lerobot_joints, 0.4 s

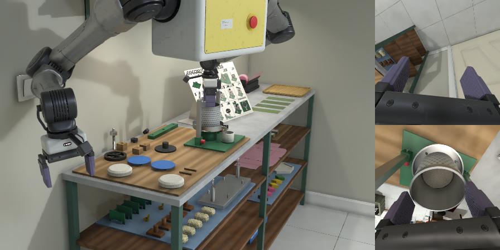R joints 33 70 -62 90 71 -64 -26, 418 -506 188, 1 0 -100, 72 -69 1, 94. L joints 59 7 133 135 133 91 8, 56 447 228, -1 -9 -100, 30 95 -9, 94. Torso joints 630. Base. Camera -874 1055 668, 64 -71 -28, -74 -67 2
{"right_j1.pos": 32.8, "right_j2.pos": 69.7, "right_j3.pos": -62.1, "right_j4.pos": 90.0, "right_j5.pos": 70.6, "right_j6.pos": -63.6, "right_j7.pos": -25.7, "right_grip.pos": 100, "left_j1.pos": 58.7, "left_j2.pos": 7.4, "left_j3.pos": 132.8, "left_j4.pos": 134.7, "left_j5.pos": 132.6, "left_j6.pos": 90.7, "left_j7.pos": 7.8, "left_grip.pos": 100, "t1.pos": 630.0, "forward.pos": 0.0, "left.pos": 0.0, "turn_left.pos": 0.0}

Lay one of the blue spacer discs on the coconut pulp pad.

{"right_j1.pos": 27.9, "right_j2.pos": 77.6, "right_j3.pos": -62.7, "right_j4.pos": 105.5, "right_j5.pos": 67.7, "right_j6.pos": -61.2, "right_j7.pos": -15.4, "right_grip.pos": 100, "left_j1.pos": 58.7, "left_j2.pos": 7.4, "left_j3.pos": 132.8, "left_j4.pos": 134.7, "left_j5.pos": 132.6, "left_j6.pos": 90.7, "left_j7.pos": 7.8, "left_grip.pos": 100, "t1.pos": 630.0, "forward.pos": 0.0, "left.pos": 0.0, "turn_left.pos": 0.0}
